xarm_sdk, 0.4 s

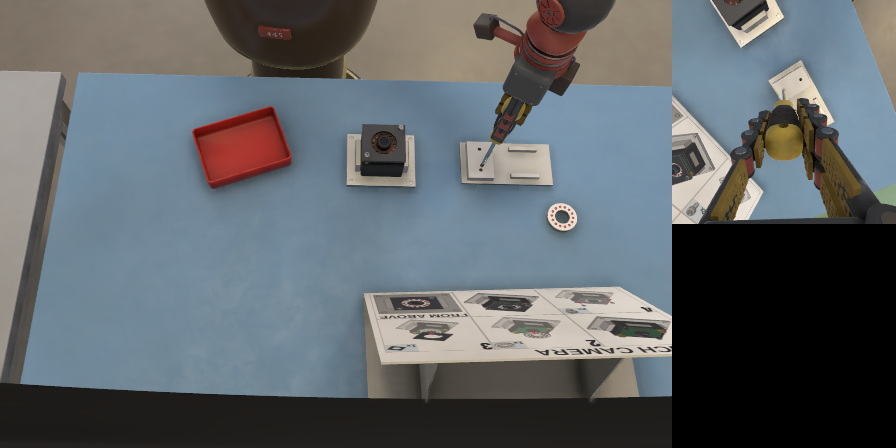R 421 402 186, 0 -1 -100, -92 38 0, 30. Base. Camera 934 202 1029, -35 -3 -94, -13 99 1
arm.set_servo_cartesian([420.7, 401.6, 185.8, -179.9, -0.6, -112.5])
arm.set_gripper_position(195)
base.move(0.0, 0.0, 0.0)

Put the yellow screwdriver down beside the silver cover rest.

arm.set_servo_cartesian([420.4, 400.0, 184.6, -179.9, -0.4, -112.4])
arm.set_gripper_position(0)
base.move(0.2, -0.1, 0.0)
